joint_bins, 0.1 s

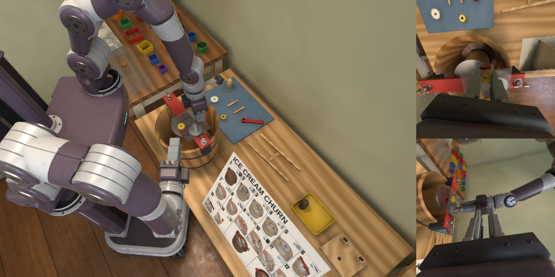R joints 13 28 48 101 -105 -91 93, 330 -28 387, -4 100 0, 0 0 100, 17. L joints -5 20 29 115 0 16 -152, 367 162 265, 0 0 -100, 39 -92 0, 23. Torso joints 829. Base. Camera 508 -413 1078, -11 51 -86, 99 8 -8

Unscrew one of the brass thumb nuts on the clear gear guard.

128 128 128 128 128 128 128 46 128 128 128 128 128 129 135 0 128 128 128 128
